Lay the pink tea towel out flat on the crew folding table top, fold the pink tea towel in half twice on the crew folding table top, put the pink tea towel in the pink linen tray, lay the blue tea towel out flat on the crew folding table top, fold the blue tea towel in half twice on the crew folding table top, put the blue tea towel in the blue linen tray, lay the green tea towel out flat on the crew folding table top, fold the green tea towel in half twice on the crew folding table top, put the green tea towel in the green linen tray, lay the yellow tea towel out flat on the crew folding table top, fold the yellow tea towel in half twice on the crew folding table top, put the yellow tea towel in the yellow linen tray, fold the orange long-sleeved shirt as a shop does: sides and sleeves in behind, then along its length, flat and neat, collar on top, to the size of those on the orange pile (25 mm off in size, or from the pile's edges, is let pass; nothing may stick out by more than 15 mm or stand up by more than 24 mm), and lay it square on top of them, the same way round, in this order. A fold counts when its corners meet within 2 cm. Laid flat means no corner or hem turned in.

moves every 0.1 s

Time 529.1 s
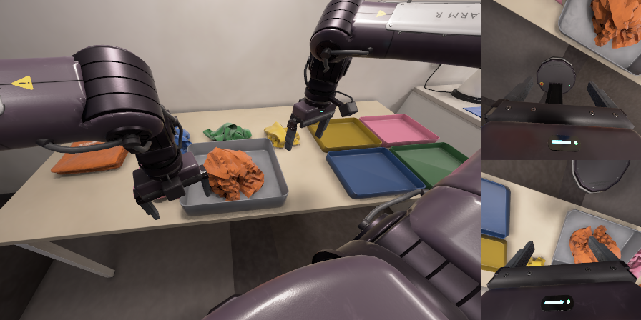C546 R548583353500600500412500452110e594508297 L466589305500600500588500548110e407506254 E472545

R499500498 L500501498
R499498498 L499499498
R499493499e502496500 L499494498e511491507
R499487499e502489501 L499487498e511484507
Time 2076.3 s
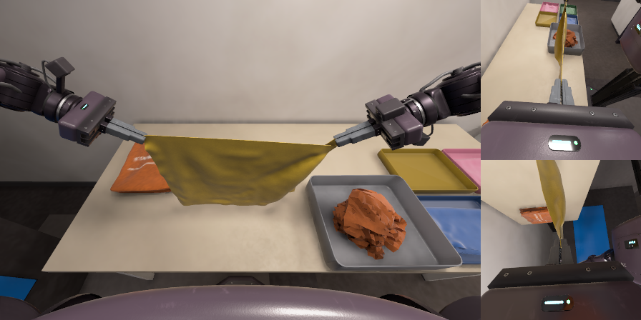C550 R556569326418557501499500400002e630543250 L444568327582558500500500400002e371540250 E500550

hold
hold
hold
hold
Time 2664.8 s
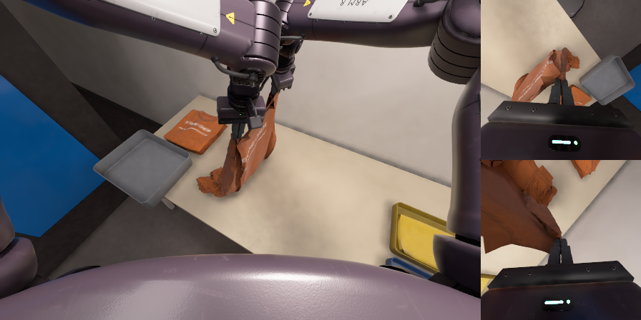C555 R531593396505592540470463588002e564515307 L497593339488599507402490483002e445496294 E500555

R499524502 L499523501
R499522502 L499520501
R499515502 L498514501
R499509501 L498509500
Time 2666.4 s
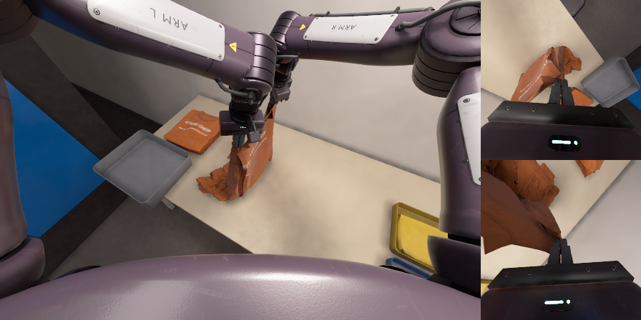C555 R531603396505592540470463588002e565520309 L497602339488599507402490483002e445501298 E500555

hold
B499498499
B494489500
B487476502
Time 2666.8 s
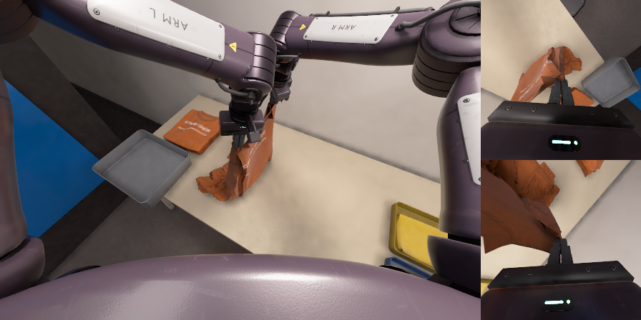C555 R532603396505592540470464588002e567520308 L498603339489599507402490483002e447501297 E500555

L502501499 B482466503
B481464502
B483469501
B490482501
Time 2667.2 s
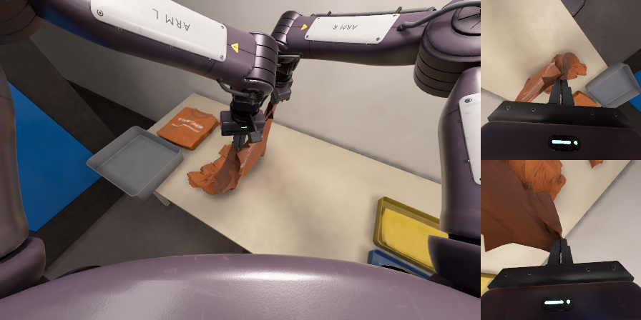C555 R531603397504591540470463588002e564520310 L497602340488599508402489483002e444501299 E500555

hold
hold
hold
L499501501
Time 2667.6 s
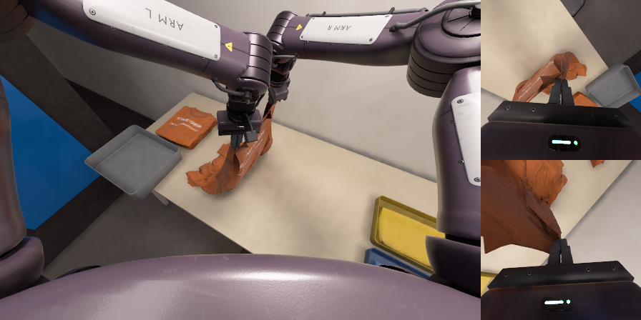C555 R530603397505592540469464588002e565521309 L496603340489599507402490483002e445501298 E500555

hold
hold
hold
hold
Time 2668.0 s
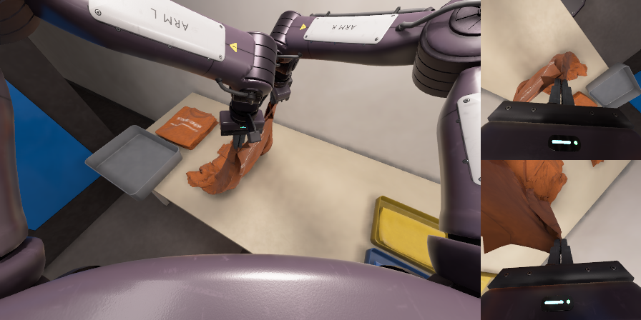C555 R531603397505592540470463588002e565520310 L497602340488599507402489483002e445501298 E500555

hold
hold
hold
R501504501 L501504501
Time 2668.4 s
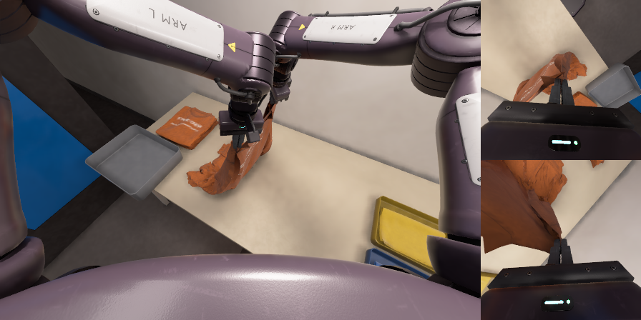C555 R531603397505592540470463588002e565520310 L497602340488599507402490483002e445501298 E500555

R500508502 L500508501
R499514502 L498514501
R498520502 L497519501
R498524501 L498523501
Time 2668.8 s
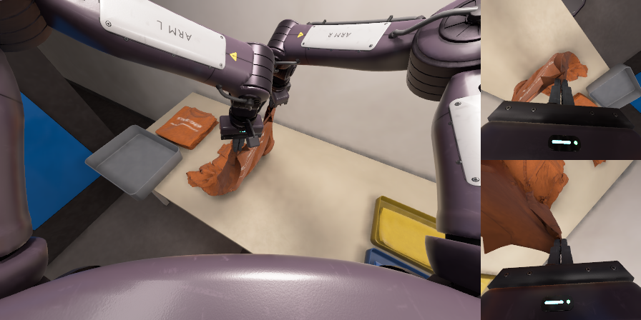C555 R531607396505592540470463588002e565523310 L497607340488599507402490483002e446504300 E500555

R499525501 L499525501
R500524502 L499525500
R499522502 L498523501
R498516502 L498517501
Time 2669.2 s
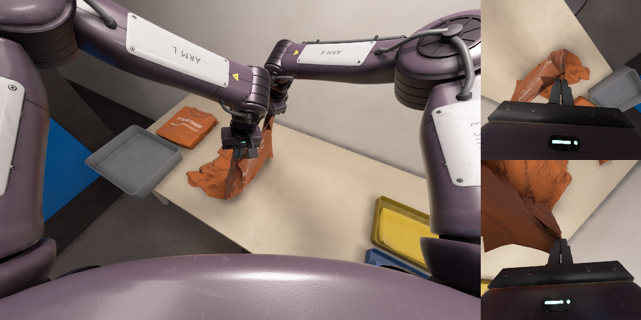C555 R531617396505592540470463588002e564528312 L497617339488599507402489483002e447509304 E500555

R499509502 L498510500
R499505501
hold
hold
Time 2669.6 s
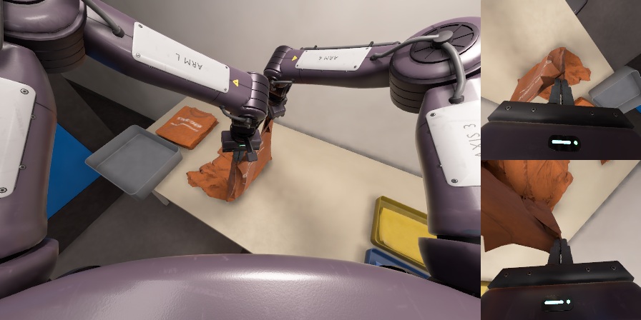C555 R531620396505592540470463588002e564529313 L497620339488599507402490483002e447510305 E500555

hold
hold
hold
hold
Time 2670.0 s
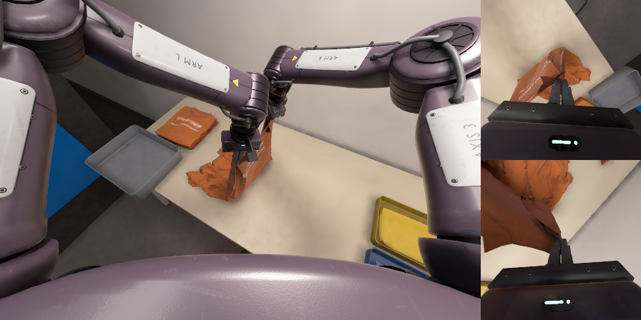C555 R531620396505592540470463588002e564529312 L497620339488599507402490483002e447510305 E500555

hold
hold
L499502501
hold
hold
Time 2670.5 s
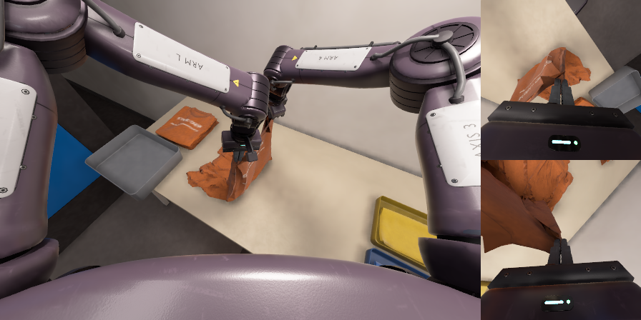C555 R531620396505592540470463588002e564529313 L497620339488599507402490483002e447510305 E500555

hold
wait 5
B498496500
B491486500
B483473500
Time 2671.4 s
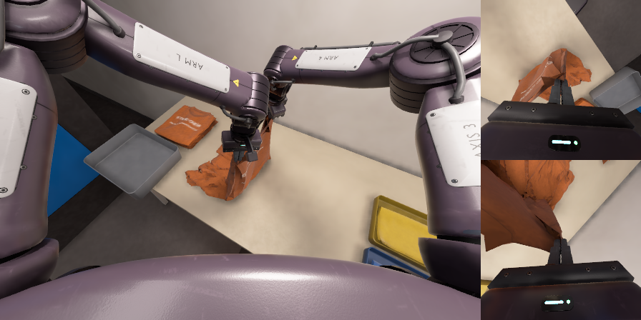C555 R532621396505592540470464588002e564529313 L497620339489599507402490483002e448510305 E500555

B475463501
B472457501
B473459501
B479466501
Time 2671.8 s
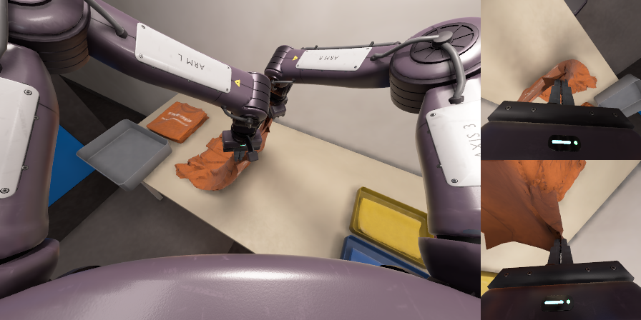C555 R532620397505592540470463588002e563529314 L497620340488599507402489483002e446510306 E500555

B486479501
hold
hold
hold
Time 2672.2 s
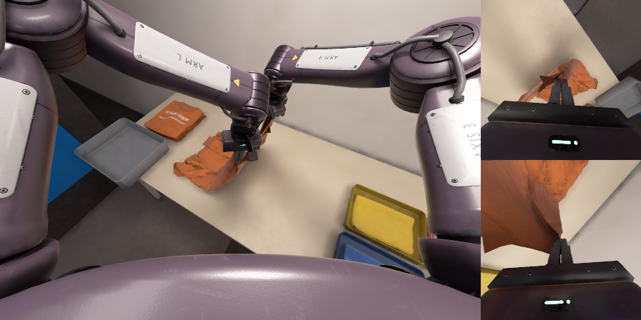C555 R531620397505592540470463588002e565529313 L497620340488599508402490483002e449510305 E500555

hold
hold
hold
hold
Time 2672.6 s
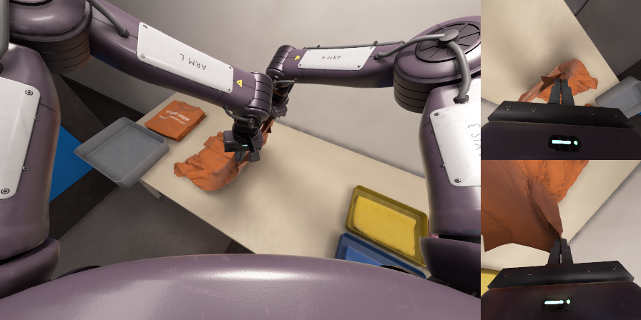C555 R533620396505592540470463588002e567529312 L498620339488599507402489483002e450510304 E500555

hold
hold
hold
hold
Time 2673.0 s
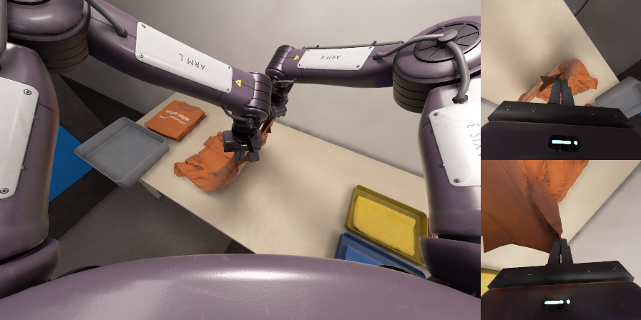C555 R532620396505592540470463588002e567529312 L498620339488599507402490483002e450510304 E500555

R501502500 L501502500
R501507500e503506499 L501507499e503507500
R499515500e502514499 L499515499e502515499
R498523500e502521500 L498523500e502521500
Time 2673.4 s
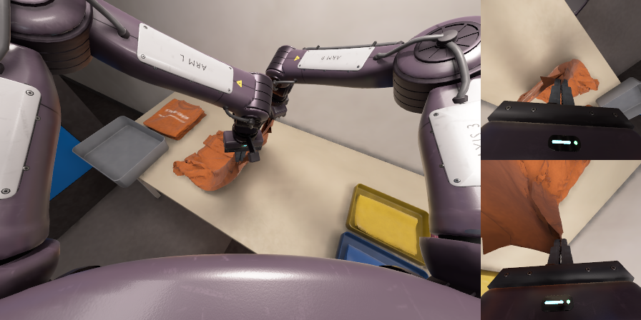C555 R533620396505592540470463588002e567529312 L498620339488599507402490483002e450510305 E500555

R498527501e502523500 L498527501e503523501
R499527502e502523500 L498527501e503523501
R499523501e502521500 L499523500e502522500
R499520500e503520499 L499521500e502521500
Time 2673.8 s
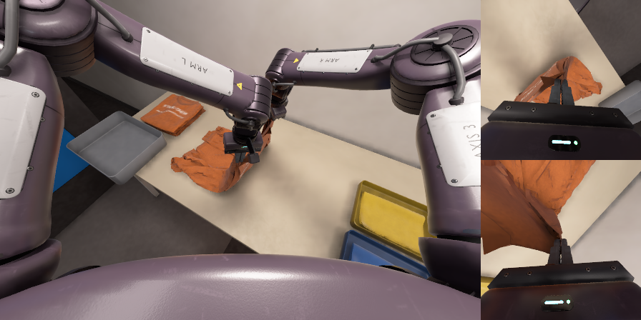C555 R532622396505592540470463588002e567528312 L498622339488599507402490483002e450510305 E500555

R499520500e503519499 L498520500e502520499
R499518501e502518499 L498518500e502518498
R499511501e503513498 L499511500e501513497
Re503505499
